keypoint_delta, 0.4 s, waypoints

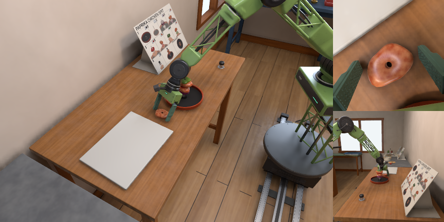R -30 798 820, -37 89 -28, -60 0 80, 93. Base. Camera 815, 0 69 72, 100 1 0

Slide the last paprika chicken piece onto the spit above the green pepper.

R500501500486500518514500482 B500500500
